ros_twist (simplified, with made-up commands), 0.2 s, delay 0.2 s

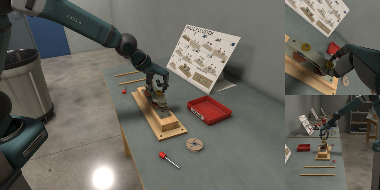R 324 -506 130, 0 0 -100, 44 -90 0, 17, tips 13 25 124, 18 69 126, 7 45 69. Base. Camera -323 -593 505, 84 20 -51, 19 -98 -7

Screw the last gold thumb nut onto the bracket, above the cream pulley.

twist: {linear: {x: 0.000, y: 0.000, z: 0.000}, angular: {x: 0.00, y: 0.00, z: 0.00}}
gripper: {position: 0.000}
thumb: {thumb_x: 0.024, thumb_y: 0.030, thumb_z: -0.002}
index: {index_x: -0.016, index_y: -0.032, index_z: -0.009}
middle: {middle_x: 0.000, middle_y: 0.000, middle_z: 0.000}
cmd_vel: {linear: {x: 0.000, y: 0.000}, angular: {z: 0.00}}
